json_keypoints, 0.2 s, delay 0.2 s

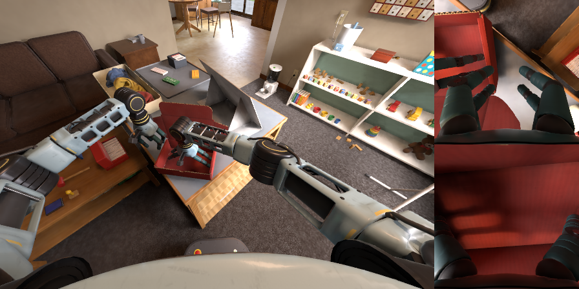R 489 104 831, 4 1 -100, 25 97 2, 112, tips 19 -94 113, 19 93 114, -19 93 114, -19 -94 113. L 530 252 918, 0 0 -100, 25 97 0, 40, tips 18 28 131, 19 -28 131, -19 -29 132, -19 28 131. Base. Head -3 53. Camera 129 -2 1419, 60 -3 -80, -5 -100 0
{"right": {"points": [484.8, 102.6, 951.2, 472.3, 40.7, 829.8, 505.7, 168.0, 832.9], "thumb": [18.5, -94.5, 112.8], "index": [18.6, 93.5, 113.5], "middle": [-18.6, 93.3, 113.7], "ring": [-18.6, -93.7, 113.4]}, "left": {"points": [530.1, 252.0, 1038.2, 537.9, 281.0, 918.2, 522.9, 223.3, 918.1], "thumb": [18.5, 27.6, 131.2], "index": [18.6, -28.3, 131.1], "middle": [-18.6, -28.5, 131.6], "ring": [-18.6, 27.8, 131.3]}, "base": [0.0, 0.0, 0.000], "head": [-0.051, 0.919]}

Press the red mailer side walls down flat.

{"right": {"points": [485.6, 103.2, 950.0, 475.4, 40.7, 828.6, 503.9, 169.2, 831.4], "thumb": [18.5, -94.5, 113.1], "index": [18.6, 94.5, 112.6], "middle": [-18.6, 94.4, 112.6], "ring": [-18.6, -94.5, 112.5]}, "left": {"points": [522.3, 249.0, 1034.9, 529.0, 278.2, 914.9, 516.0, 219.8, 914.9], "thumb": [18.5, 27.8, 131.2], "index": [18.6, -28.2, 131.4], "middle": [-18.6, -27.9, 130.9], "ring": [-18.6, 27.9, 131.5]}}
